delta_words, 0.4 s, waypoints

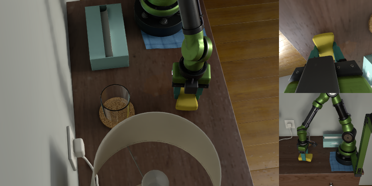R 137 1020 557, 0 100 0, -100 0 4, 47. Camera 1060, 0 88 48, 100 -1 0

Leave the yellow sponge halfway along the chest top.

R right 30 down 13 near 35 close 1
